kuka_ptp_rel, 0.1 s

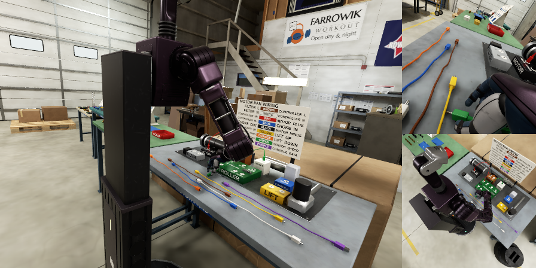R joints 21 26 -54 83 73 -59 -42, 335 -5 27, -32 8 -94, 23 97 0, 14, tips 13 20 104, 13 59 105, 6 36 62, -8 34 56, -18 33 50. Torso joints 883. Base. Camera -333 -679 463, 63 74 -24, 77 -64 8

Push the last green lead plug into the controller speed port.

PTP_REL {A1 0.01, A2 -0.07, A3 0.00, A4 -0.23, A5 0.06, A6 0.05, A7 -0.19}
GRIP(14.9)
